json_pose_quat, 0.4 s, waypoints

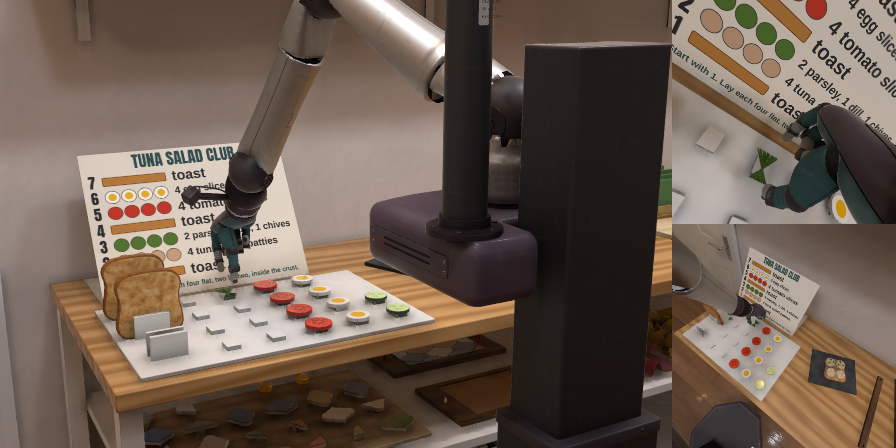R 615 213 61, 0 0 -100, 100 -2 0, 38, tips 15 10 124, 15 83 125, 7 43 74, -10 40 66, -21 39 59. Base. Camera -831 708 529, 87 -44 -24, -45 -89 -1
{"arm": {"position": [0.615, 0.213, 0.061], "rotation": [0.000, 0.713, 0.701, -0.003], "gripper": 0.038, "thumb": [0.015, 0.010, 0.124], "index": [0.015, 0.083, 0.125], "middle": [0.007, 0.043, 0.074], "ring": [-0.010, 0.040, 0.066], "little": [-0.021, 0.039, 0.059]}, "base": [0.000, 0.000, 0.000]}

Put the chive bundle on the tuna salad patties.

{"arm": {"position": [0.614, 0.216, 0.025], "rotation": [0.001, 0.710, 0.704, 0.000], "thumb": [0.015, 0.011, 0.124], "ring": [-0.010, 0.040, 0.065]}}
